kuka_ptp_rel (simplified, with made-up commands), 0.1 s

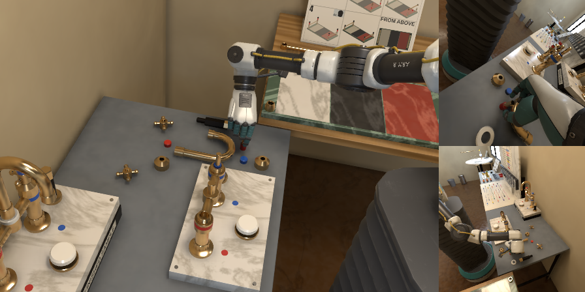R joints 13 52 55 85 -95 -113, 302 -541 48, 0 0 -100, 9 100 0, 19, tips 15 23 125, 15 71 126, 6 44 74, -10 40 66, -21 39 60. Torso joints 449. Base. Camera 531 430 938, -12 -72 -69, -99 8 8

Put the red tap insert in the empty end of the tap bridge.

GRIP(13.8)
SET_thumb({thumb_x -0.1, thumb_y 7.7, thumb_z -0.1})
SET_index({index_x 0.3, index_y -6.3, index_z 0.0})
